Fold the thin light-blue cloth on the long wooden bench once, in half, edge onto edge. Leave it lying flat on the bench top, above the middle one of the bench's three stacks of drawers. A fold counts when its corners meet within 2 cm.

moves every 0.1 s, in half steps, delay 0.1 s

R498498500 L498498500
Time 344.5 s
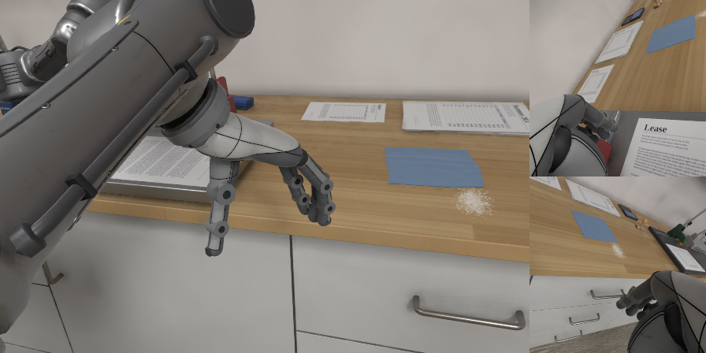C527 R496572351500600500588500547104t509490633i525612635m507613635r489613631e448537257 L451575469499600500412499453104t509510633i525388635m506387635r489387631e358561498

Rt501505501i500504499m500501500
Rt504527505i501516493m500510499r500504499
Rt511565500i503531482m499525495r498513496
Rt517594480i504537474m499538487r495532484
Rt517586466i503526478m498540478r494532482
Ri501512488m499522485r494529479
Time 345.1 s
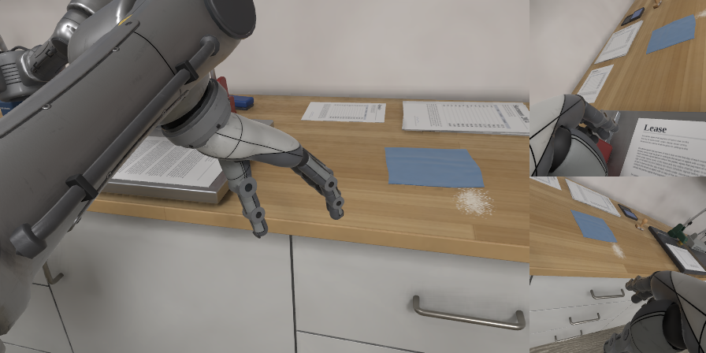C527 R496572351500600500588500547064t521566630i528646615m506645627r485636622e448537257 L451575469499600500412499453104t509510633i525388635m506387635r489387631e358561498

Ri500504495m499511490
Rt502508492i500504496m500506494
Rt501504495r500502497
R495498503502500500500t501503497r500502497
R492498515508500503500i500503496
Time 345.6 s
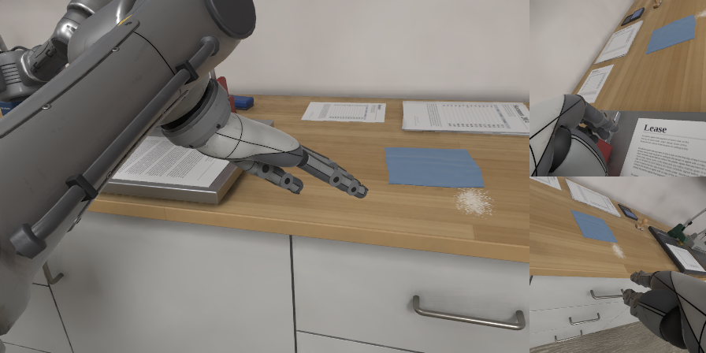C527 R496572351500600500588500547039t530604602i528653608m505665611r481656606e448537257 L451575469499600500412499453104t509510633i525388635m506387635r489387631e358561498

R486500536517502509500r500501498
R481498558530502517500i501504495e515522521
R475494579543504525500i501503496r500502497e515528523
R468484598555508535500i501503496r500503496e518538529
R464472612566512545500i500502497e517550531
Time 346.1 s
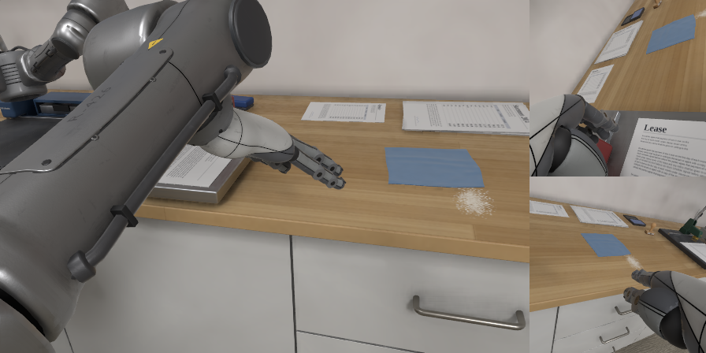C527 R491572367485595526589502545039t530605601i529655605m505666610r481654609e450541260 L451575469499600500412499453104t509510633i525388635m506387635r489387631e358561498

R467454618576518557500i500502497r499503496e517556535
R477434618584522570500i500502498e516566541 L496498501
R494414611592528584500e513580547
R521400593595534599500r500503496e508586550
R558398564599538611500i500502497e503592555
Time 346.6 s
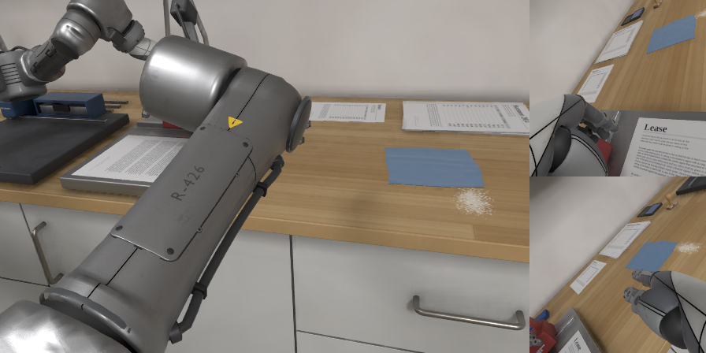C527 R485553399454531583588530537040t530605601i529655605m505666610r481654609e454556270 L451575469499600500412499453104t509510633i525388635m506387635r489387631e358561498

R600412532603542624500i500501498e497598558
R632434509605542639500i500500499e493598570
R648462500605534651500i500499502e492592588
R652508502606526659500
R644566509601524664500
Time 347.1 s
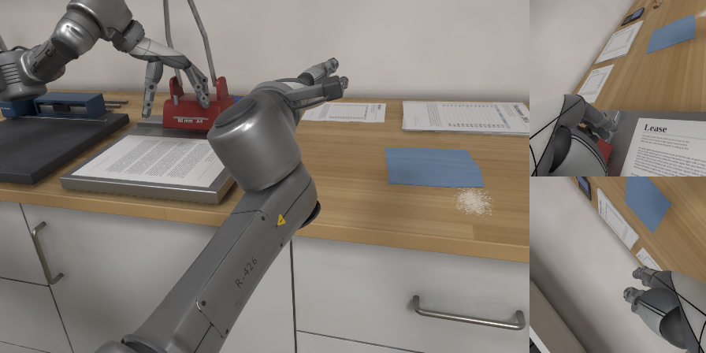C527 R519531405519427565534567565040t530605601i529656603m505666610r481653609e454578286 L451575469499600500412499453104t509510633i525388635m506387635r489387631e358561498

R610576522600514658500i500499500
R563544539598502644500
R525522559596494633500e501502604
R500520577591492628500e502490602
R495536578579498624500e501480595
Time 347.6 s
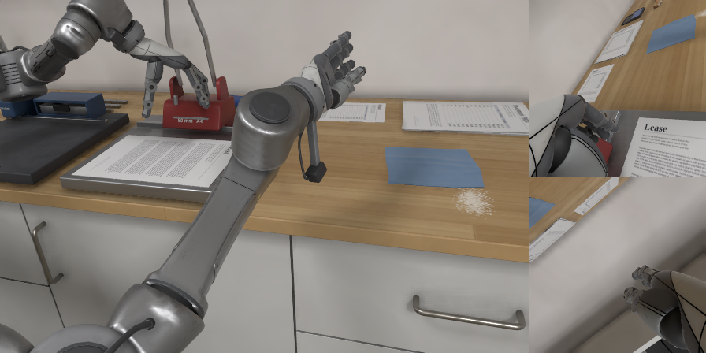C527 R543547413598484515483493598039t530605601i529655604m505666610r481653609e452589313 L451575469499600500412499453104t509510633i525388635m506387635r489387631e358561498

R517566555557512623500e512454577
R533588524534526617500i500500501e523432556
R524590504521534611500e525424547
R503576494514536600500e520428542
R483558493512534589500e516432539
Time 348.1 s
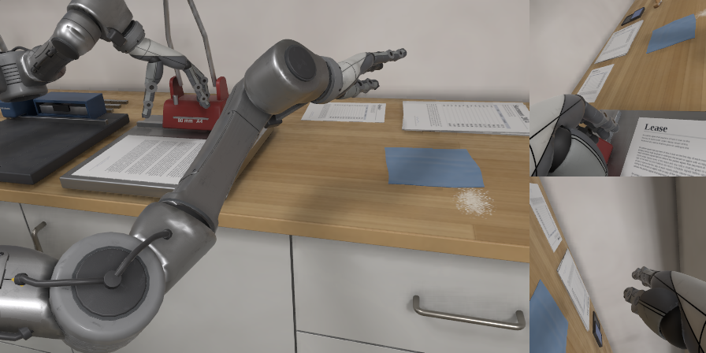C527 R547571423567574508536459584039t530605601i529655605m505666610r481653609e455578331 L451575469499600500412499453104t509510633i525388635m506387635r489387631e358561498

R471540491508534578500e511436534
R465528488504530565500e509444532 L498498498
R465516488502526553500e506452525
R469508491500520540500e504460525
R475504492499516530500e502470525
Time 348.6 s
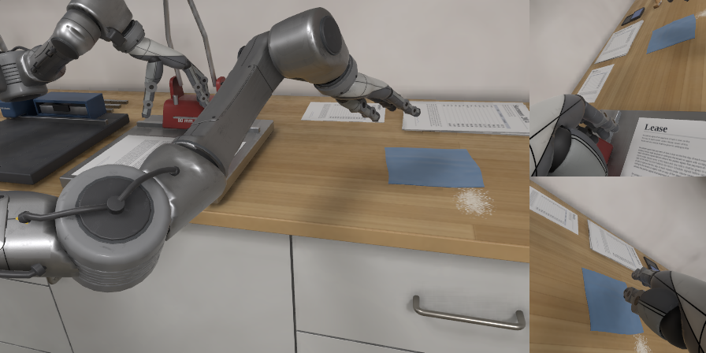C527 R537581420512599501574490567039t530605601i529655605m505666610r481653609e458563338 L451575469499600500412499453104t509510633i525388635m506387635r489387631e358561498

R483502495499510520500e499478518
R490498496
R494496497500502502500
hold
hold
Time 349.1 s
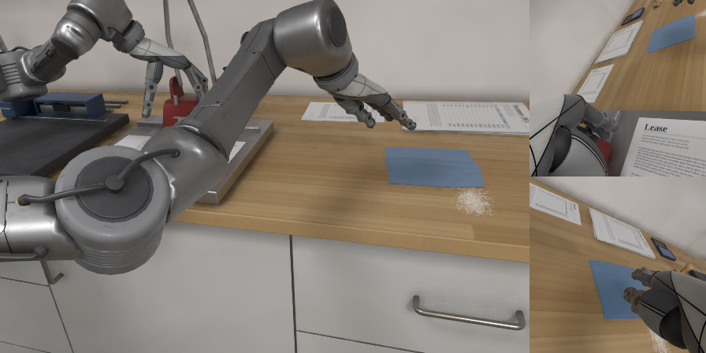C527 R534582420500600500579500562039t530605601i529655605m505666610r481653609e459559340 L451575469499600500412499453104t509510633i525388635m506387635r489387631e358561498

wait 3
R496496497
hold
R497498495
hold
hold
R504512501
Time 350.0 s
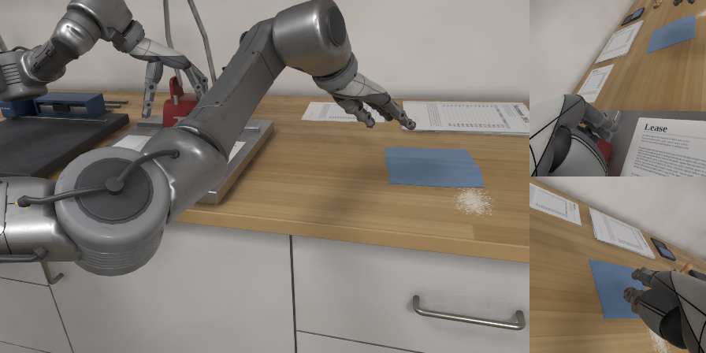C527 R533582419500600500579500562039t530605601i529655605m505666610r481653609e459559340 L451575469499600500412499453104t509510633i525388635m506387635r489387631e358561498

R510530504
R517548507502502498500
R523560508
R523566510502502498500
R523564508503504496500
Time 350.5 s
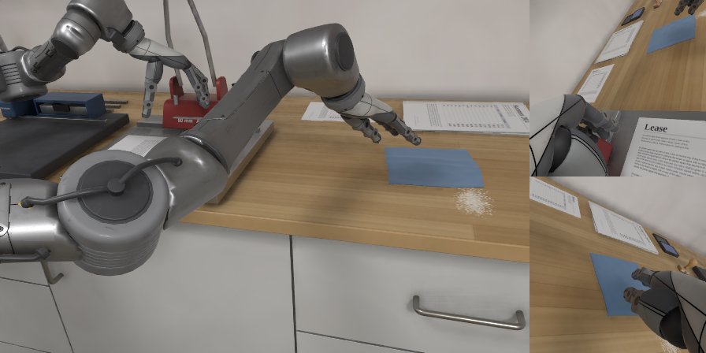C527 R537592421500600500579500561039t530605601i529655605m505666610r481653609e457562343 L451575469499600500412499453104t509510633i525388635m506387635r489387631e358561498

R519556507
R517548507
R511536506500502498500
R506524501
R502510498
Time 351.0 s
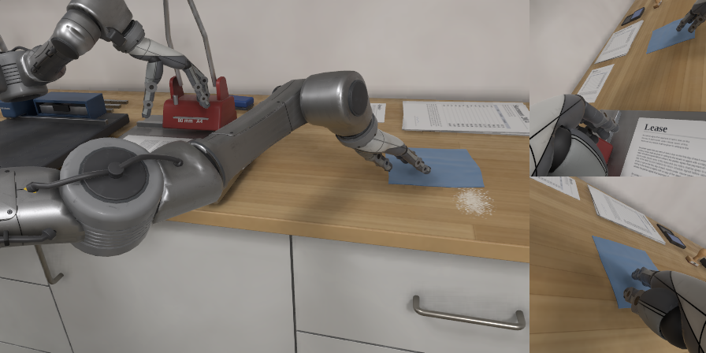C527 R543606424501600501581498559039t530605601i529655605m505666610r481653609e453561352 L451575469499600500412499453104t509510633i525388635m506387635r489387631e358561498

hold
hold
hold
hold
hold
R491496494
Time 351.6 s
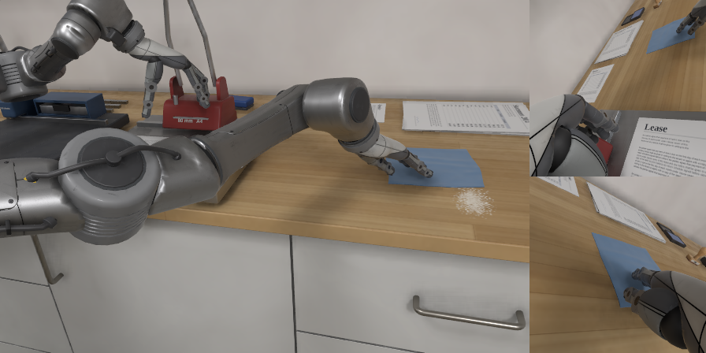C527 R544608424502600501581498559039t530605601i529655605m505666610r481653609e452560355 L451575469499600500412499453104t509510633i525388635m506387635r489387631e358561498

R489496492
hold
hold
hold
hold
R494502497502500498500
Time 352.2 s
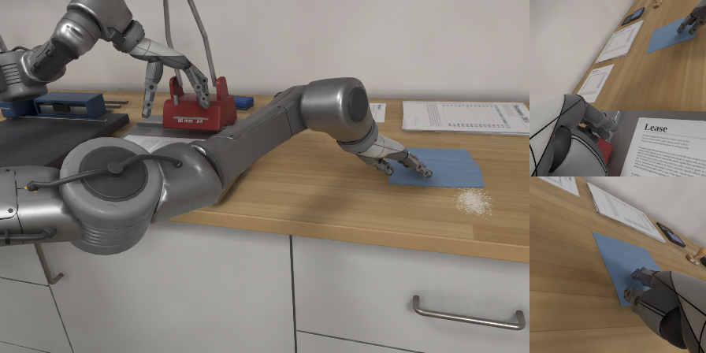C527 R544608424502600501581498559039t530605601i529655605m505666610r481653609e453562353 L451575469499600500412499453104t509510633i525388635m506387635r489387631e358561498

R494506499
R496508497
R494508497
R495508495
R495508495
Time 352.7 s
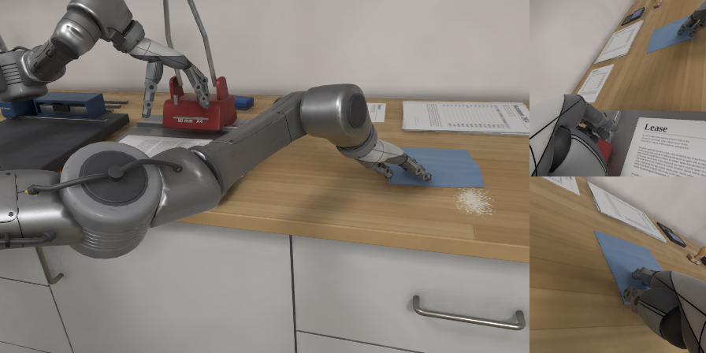C527 R544610424502600502581497559039t530605601i529655605m505666610r481653609e453563353 L451575469499600500412499453104t509510633i525388635m506387635r489387631e358561498

R494508497
R494508497
R495510495r499503496
R497498495500500500500r499504495
R495496495m500497502r499504494
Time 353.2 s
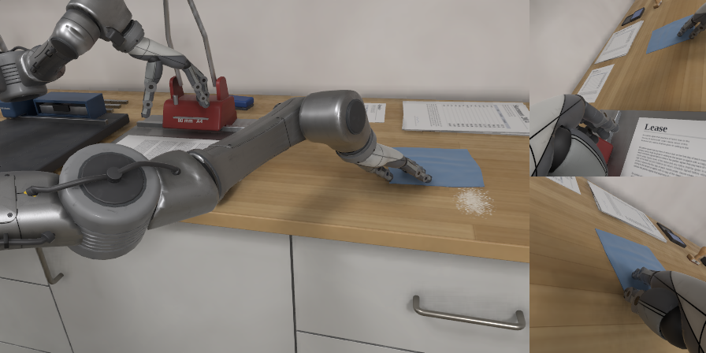C527 R544612424504600503581495559040t530605601i529655605m505667608r481655608e452564353 L451575469499600500412499453104t509510633i525388635m506387635r489387631e358561498

hold
Rr500502498
Rm500499502
Rm500499503
Rr500502497
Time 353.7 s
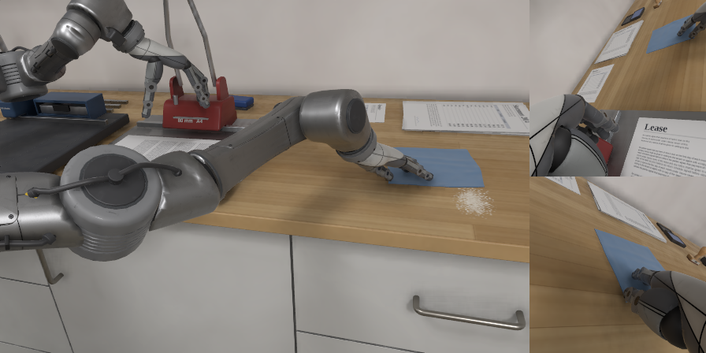C527 R544611424503600503581496559039t530605601i529655605m505666609r481657605e452564353 L451575469499600500412499453104t509510633i525388635m506387635r489387631e358561498

R489500490498500502500
R482504483498502502500m500499501r500500499
R474506473m500499500r500498502
R466506462500502502500
R459504453500504502500m499495504r500499501
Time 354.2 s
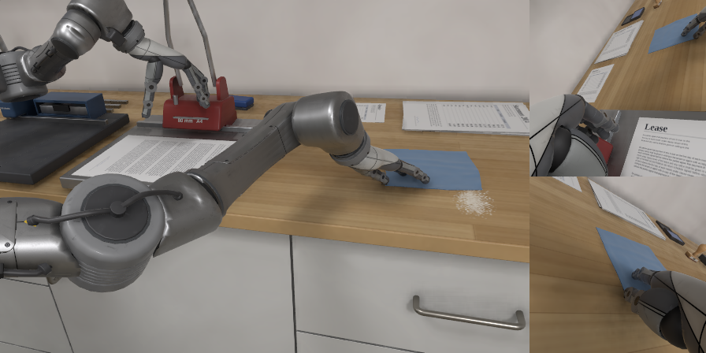C527 R541612421504600502581496558041t530605601i529655605m505668607r481657605e454570346 L451575469499600500412499453104t509510633i525388635m506387635r489387631e358561498

R454502448500506502500m499495506
R448504445m499495506
R448504443499504504500m500495506
R448504443499506504500m500494507
R448506443
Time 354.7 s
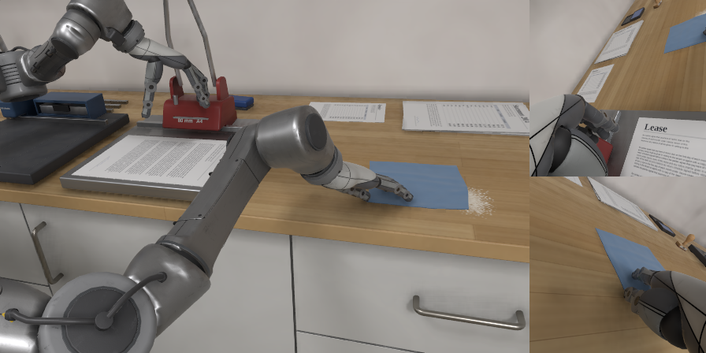C527 R528612407505600503584494554040t530605601i529655605m504667608r481656605e453585325 L451575469499600500412499453104t509510633i525388635m506387635r489387631e358561498

R452506448497504506500m500494507
R459506455497504506500m500493508
R467506464497504506500
R476506472
R485506481497502506500m499492509
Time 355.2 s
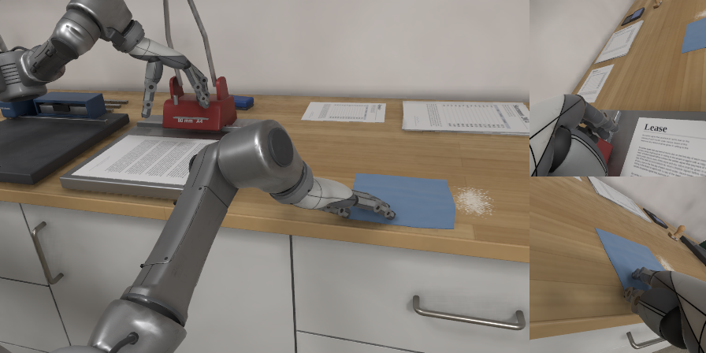C527 R518613396505600503586494551040t531605601i529655605m505668607r481656605e449594311 L451575469499600500412499453104t509510633i525388635m506387635r489387631e358561498

Rm499491510
hold
Rm499490511
R496508497
R493508493m498489511
R488508486m498489512
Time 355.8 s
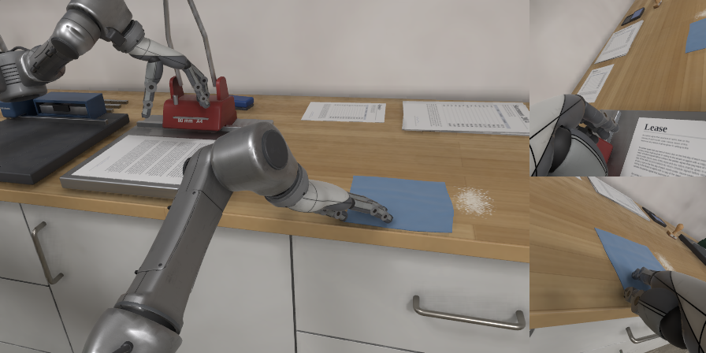C527 R517612394505600503586494551040t531605601i529655605m505668608r481656605e449595309 L451575469499600500412499453104t509510633i525388635m506387635r489387631e358561498

R482508483m499488512
R483508481m499488512
R486508484m499488512
R490508488m499488512
R493504493
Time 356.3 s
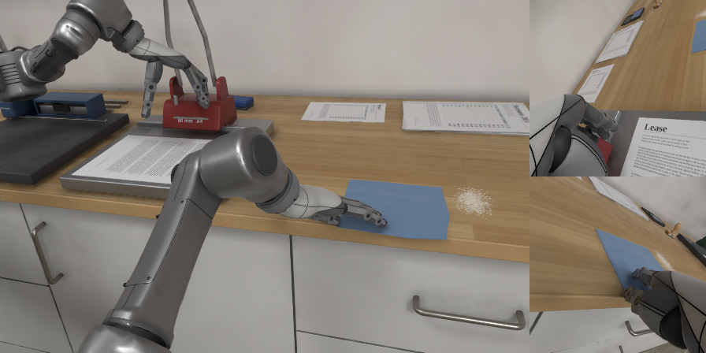C527 R514612391506600503586494551040t530605601i529655605m504667609r481656605e447597305 L451575469499600500412499453104t509510633i525388635m506387635r489387631e358561498

R497498495m499488513
R496490497
R496482499m500489511
R498476500m500491508
R500468500m500495504
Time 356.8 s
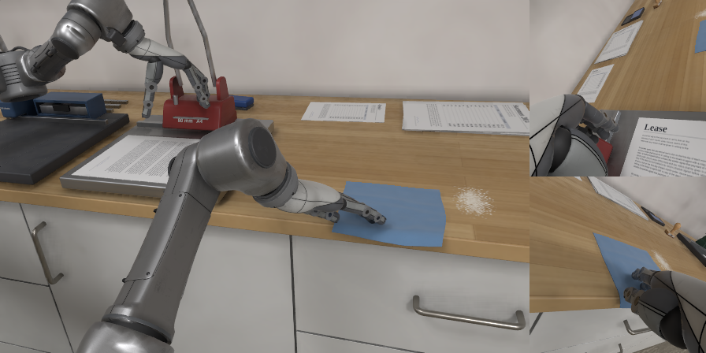C527 R513609390504600502586495551035t530605601i529655605m504658618r481656605e448596305 L451575469499600500412499453104t509510633i525388635m506387635r489387631e358561498

R498464500m500502498
R498464500m501509492
R498474500m501510490
hold
hold
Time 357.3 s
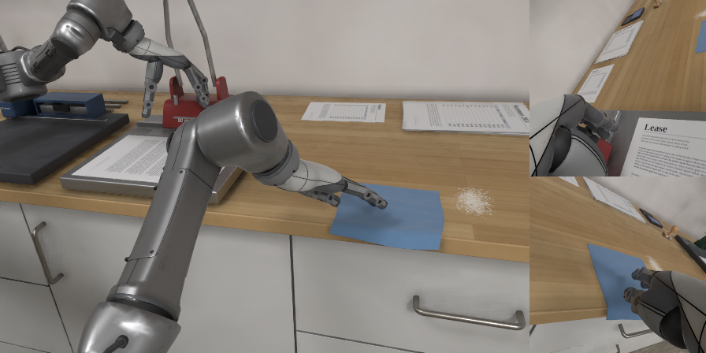C527 R513602390503600502586497551038t530605601i529655605m505664612r481656605e451592307 L451575469499600500412499453104t509510633i525388635m506387635r489387631e358561498

hold
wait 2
R502498500
hold
hold
R498498500
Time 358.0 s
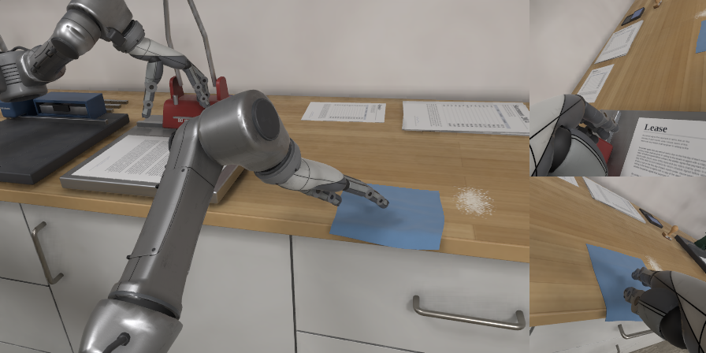C527 R513602390503600502586497551039t530605601i529655605m505665610r481656605e451591307 L451575469499600500412499453104t509510633i525388635m506387635r489387631e358561498

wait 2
Rt499495505i499497503m500497503
Rt493471524i495487514m499470521r501485513
Rt486434535i491473522m499413519r503435525
Rt481401528i489465524m501390479r507396496
Rt485413510i492471516m503418451r507408457
R498498500i496485507m502466455r505451447
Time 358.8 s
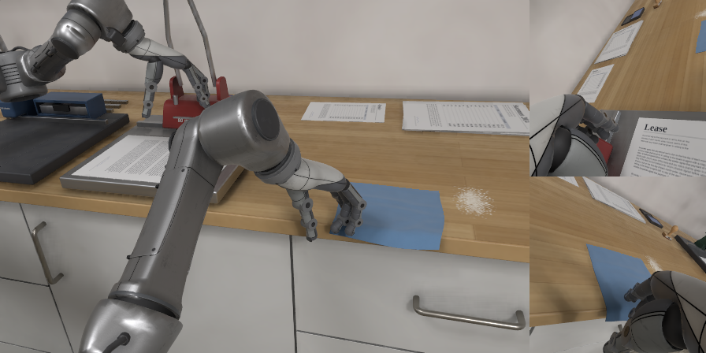C527 R513602390503600502586497551047t515529638i518622631m505562616r486569621e451591307 L451575469499600500412499453104t509510633i525388635m506387635r489387631e358561498

Rt496476495m501494482
Rm500498493
Rt500498500i500498501r500500494
R508500499501496496500i500499501m500500496
R523500498502492490500t500503500i500497501
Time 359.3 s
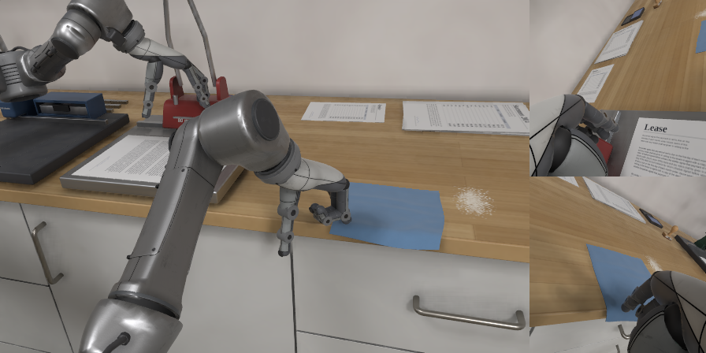C527 R514602391503600502586497551072t509491633i516612634m506547581r489543574e451591307 L451575469499600500412499453104t509510633i525388635m506387635r489387631e358561498

R539502494502488486500
R552504494503484480500t500501500
R558504493504480478500t500502500i500499500
R560506493505480479500t500505501r500500499
R560504493505480479500t500501500i500505499
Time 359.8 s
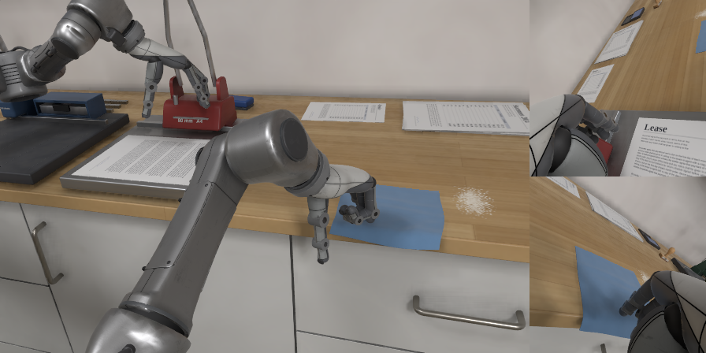C527 R527603390517598505576483562065t509494634i516604637m506547580r489543572e451590304 L451575469499600500412499453104t509510633i525388635m506387635r489387631e358561498

R558504493504480476500t501502500i500504499
R550504494504484478500t501503500i500503499
R539504496505486485500i500500499r500500501
R525506498504492490500
R509510497501496494500
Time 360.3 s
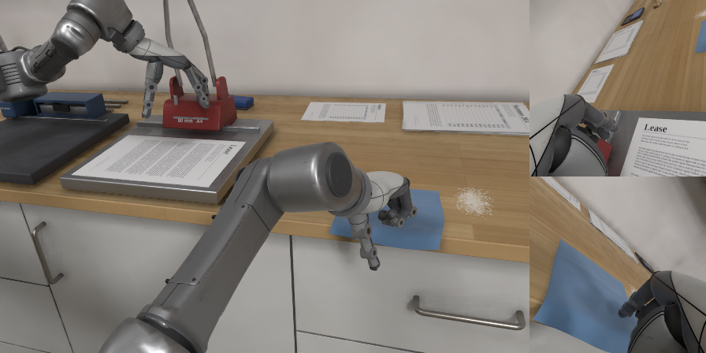C527 R541605389532594512562470572059t510499634i516602637m506547580r489543571e452588302 L451575469499600500412499453104t509510633i525388635m506387635r489387631e358561498

R500514498
R498512500t500507501i500501500m500500499r500500499
R498508502t500499500i500509498m501500500
R499504504t500499499i500505498
R501502506i500502499m500500501
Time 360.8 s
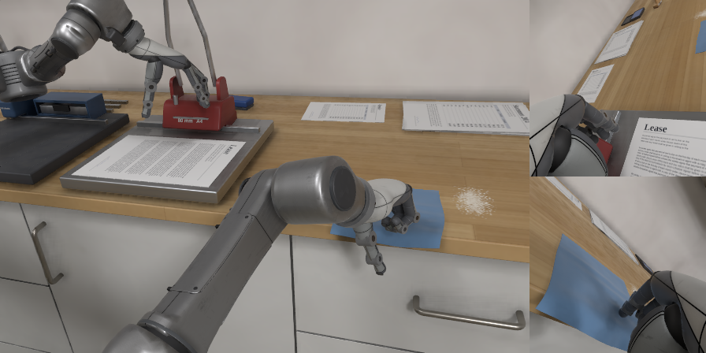C527 R542608389533593513561469573058t511502634i516606636m507547580r489543571e452590302 L451575469499600500412499453104t509510633i525388635m506387635r489387631e358561498

R499498508r500500501
R497496506i500501499
R497490504
R498484502
R498480500t501512501i501498500m500500499r500500498
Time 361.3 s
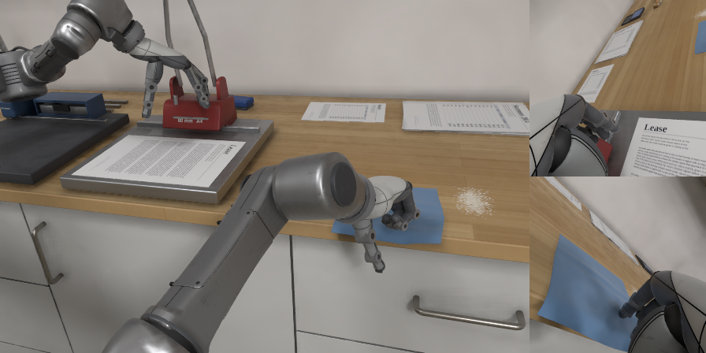C527 R543607390533594512561469573058t510499633i516602637m507547580r489543572e452589303 L451575469499600500412499453104t509510633i525388635m506387635r489387631e358561498

R498484500t500500501i500509498r500500499
R498490500i500506498m500501500
Ri500506498m500500501r500500501
Ri500501499
hold
